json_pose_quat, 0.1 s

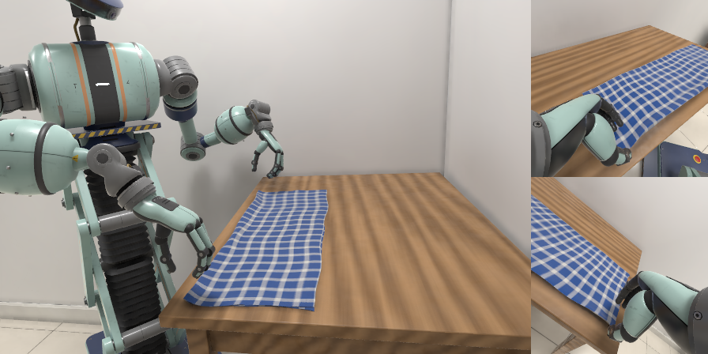R 582 -6 816, 4 -1 -100, 68 73 2, 40, tips 15 19 125, 21 74 125, 4 74 125, -12 75 122. L 166 434 834, -5 -52 -85, -80 -49 35, 40, tips 15 -19 124, 21 -75 125, 4 -74 125, -13 -75 122. Camera 1162 -198 1117, -81 53 -25, 56 83 -8
{"right": {"position": [0.582, -0.006, 0.816], "rotation": [0.023, 0.366, 0.930, 0.001], "gripper": 0.040, "thumb": [0.015, 0.019, 0.125], "index": [0.021, 0.074, 0.125], "middle": [0.004, 0.074, 0.125], "ring": [-0.012, 0.075, 0.122]}, "left": {"position": [0.166, 0.434, 0.834], "rotation": [0.253, 0.857, -0.437, 0.101], "gripper": 0.040, "thumb": [0.015, -0.019, 0.124], "index": [0.021, -0.075, 0.125], "middle": [0.004, -0.074, 0.125], "ring": [-0.013, -0.075, 0.122]}}

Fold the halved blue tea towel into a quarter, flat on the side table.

{"right": {"position": [0.577, -0.010, 0.836], "rotation": [0.021, 0.366, 0.930, 0.000]}, "left": {"position": [0.160, 0.430, 0.853], "rotation": [0.254, 0.857, -0.437, 0.101]}}
